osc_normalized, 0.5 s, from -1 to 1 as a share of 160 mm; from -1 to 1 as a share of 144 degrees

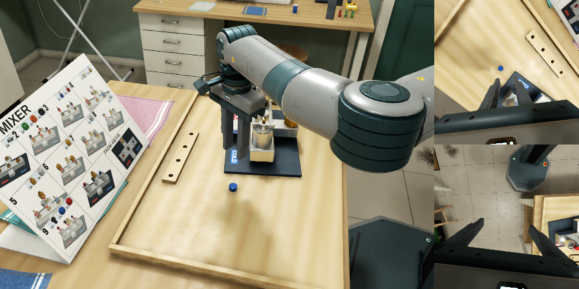R 475 -214 264, 0 0 -100, 0 100 0, 128. L 556 417 119, 0 0 -100, 91 -42 0, 37. Base. Camera 300 1063 687, 33 -71 -63, -91 -42 0

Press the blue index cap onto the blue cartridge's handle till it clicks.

[0.000, 0.002, 0.000, 0.000, 0.000, 0.000, -1.00, -0.021, 0.115, -0.350, 0.000, 0.000, 0.000, 0.42, 0.000, 0.000, 0.000]
